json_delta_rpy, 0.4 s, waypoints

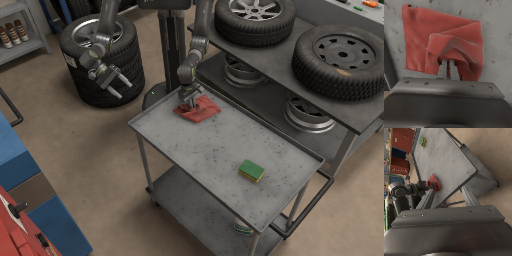R 641 -141 948, 29 73 -62, 26 -68 -68, 70. L 588 173 802, 6 12 -99, 71 -70 -4, 6. Camera 1772 280 2001, -65 -6 -76, -6 100 -3

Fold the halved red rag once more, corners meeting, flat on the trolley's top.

{"right": {"position": {"x": -0.1, "y": 0.0, "z": 0.1}}, "left": {"position": {"x": -0.3, "y": 0.4, "z": -2.7}, "rotation": {"roll": 0.0, "pitch": -0.1, "yaw": 0.0}, "grip": 0.12}}
